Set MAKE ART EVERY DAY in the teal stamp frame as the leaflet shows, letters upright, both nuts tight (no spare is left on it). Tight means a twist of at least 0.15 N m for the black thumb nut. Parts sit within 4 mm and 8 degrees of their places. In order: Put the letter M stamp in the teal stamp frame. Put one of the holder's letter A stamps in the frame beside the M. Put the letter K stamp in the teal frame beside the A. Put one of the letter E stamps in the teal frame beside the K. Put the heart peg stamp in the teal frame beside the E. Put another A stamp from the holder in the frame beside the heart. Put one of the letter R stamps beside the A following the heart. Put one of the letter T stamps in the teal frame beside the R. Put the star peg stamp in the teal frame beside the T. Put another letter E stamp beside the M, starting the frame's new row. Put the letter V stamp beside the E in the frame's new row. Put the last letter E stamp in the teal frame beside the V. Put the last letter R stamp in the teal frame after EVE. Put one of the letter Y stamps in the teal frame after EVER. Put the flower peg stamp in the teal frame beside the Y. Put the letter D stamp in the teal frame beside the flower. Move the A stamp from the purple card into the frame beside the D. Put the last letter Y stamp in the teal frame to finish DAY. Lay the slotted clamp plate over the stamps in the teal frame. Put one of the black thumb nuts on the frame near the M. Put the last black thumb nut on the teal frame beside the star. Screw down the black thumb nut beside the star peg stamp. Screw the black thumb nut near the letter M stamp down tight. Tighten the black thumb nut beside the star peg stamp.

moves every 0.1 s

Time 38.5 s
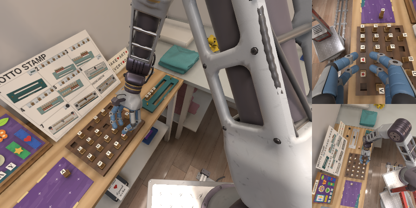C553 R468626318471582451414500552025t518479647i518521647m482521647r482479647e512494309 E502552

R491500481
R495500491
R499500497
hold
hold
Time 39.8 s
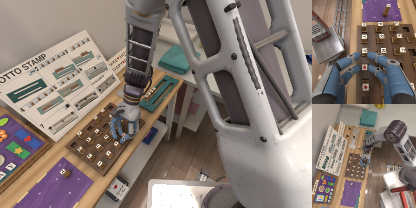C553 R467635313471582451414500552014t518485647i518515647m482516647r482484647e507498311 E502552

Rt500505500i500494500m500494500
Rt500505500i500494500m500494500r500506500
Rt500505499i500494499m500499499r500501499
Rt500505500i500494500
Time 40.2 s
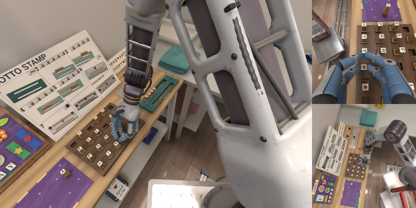C553 R467634314471582451414500552001t518492647i518508647m482513648r482486648e507498311 E502552

Rt500502499i500496498m500492497r500507497
Rt500506496i500489494m500484494r500515494
Rt500512493i500481489m500476489r500523490
Rt500515492i500478487m500473486r500527487
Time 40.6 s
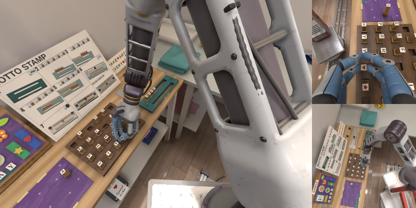C553 R467634313471582451414500552000t518494645i518505645m482512647r482487647e507498310 E502552

R500498500i500479488m500473486
R500490500
R501479501
R503470505
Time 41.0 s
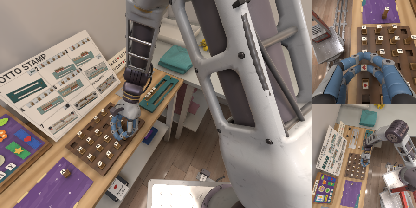C553 R467630314471582451414500552000t518494645i518505645m482512647r482488646e509495308 E502552

R507466512
R513475526
R519487539500501500500
R522497548
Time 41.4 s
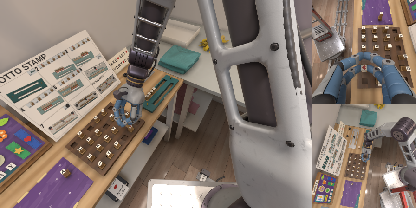C553 R472620324470582451415500552000t518494645i518505645m482512647r482488646e516491307 E502552

R523499551500501500500
R524501554
R524501554500501500500
R524502553
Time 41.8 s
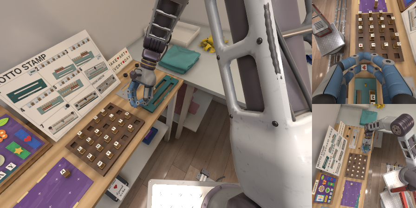C553 R482620346469582451415500553000t518494645i518505645m482512647r482488646e522497318 E502552

R524502551500501500500
R524501551
R524500551501502500500
R523501550
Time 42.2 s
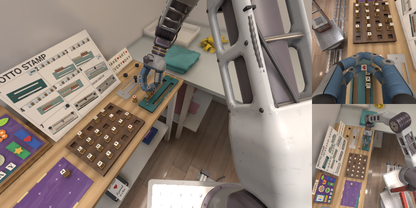C553 R492620368469582452416500555000t518494645i518505645m482512647r482488646e529507328 E502552

R521503548
R515512538
R510519525500501500500
R505523512
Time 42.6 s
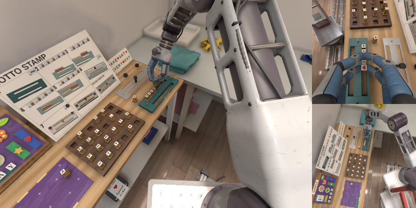C553 R499624384468582452417500556000t518494645i518505645m482512647r482488646e533519337 E502552

R502520504
R500512500
hold
hold
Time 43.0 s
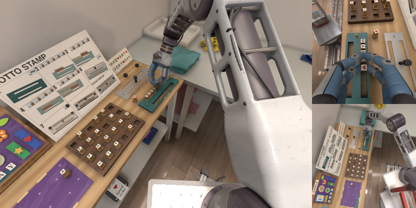C553 R499630385468582452417500556000t518494645i518505645m482512647r482488646e533523339 E502552

hold
R499504497
R499507495
R500508496
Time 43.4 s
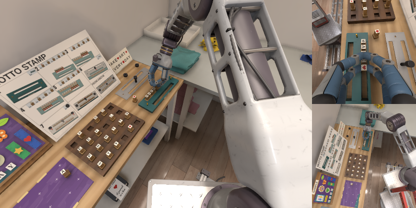C553 R499632383468582452417500556000t518494645i518505645m482512647r482488646e532523339 E502552

R500507499
R500508500
R500507500
R500507499t500509495i500486492m500479490r500520491
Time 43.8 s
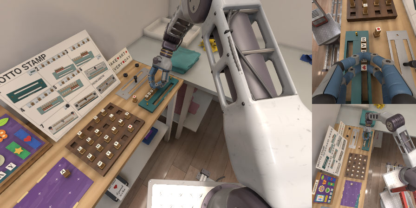C553 R499635383468582452417500556000t518494645i518505645m482512647r482488646e532525340 E502552

R500505498t500501499i500497498m500490496r500510497
R500503498t500495501i500506501m500499499r500502500
Rt500495502r500501500
Rt500496501i500505501m500498499
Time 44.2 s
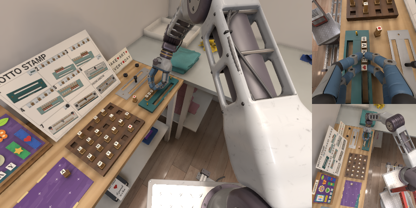C553 R499636383468582453417500556004t518490647i518509646m482514647r482487647e532525340 E502552

Ri500503501r500502499
Rt500498500i500503501m500498499r500502499
R500501500t500495500i500505500m500501499r500498499
Rt500493500i500507500m500504499r500495499
R500501500t500495500m500504499r500494499
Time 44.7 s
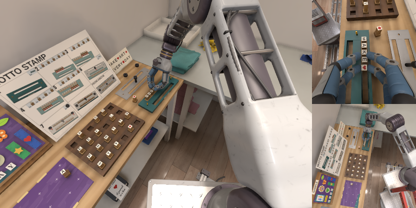C553 R499636383468582452417500556014t518485647i518515646m482515646r482485646e532525340 E502552

Rm500504500r500496500
R501497500m500502500
R501492500t500498500i500502500m500502501r500499501
R500481500t500497500i500503500m500503501r500498501
